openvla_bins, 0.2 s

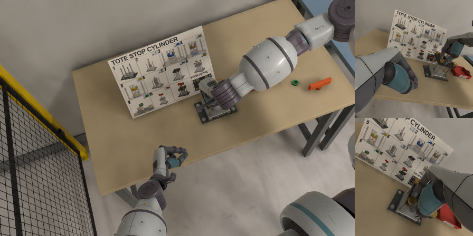R 130 -68 1366, 12 45 88, -32 -82 46, 8, tips 18 38 152, 24 77 154, 9 54 81. L 21 136 1289, 71 -13 69, 55 71 -43, 0, tips 21 -50 153, 26 -64 155, 9 -56 79. Base. Camera 1350, -12 -45 -89

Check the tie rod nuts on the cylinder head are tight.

128 128 127 128 128 128 0 123 113 134 125 142 135 128 128 129 128 128 128 128 128 128 0 128 128 128 128 128 128 128 128 128 128 128 128
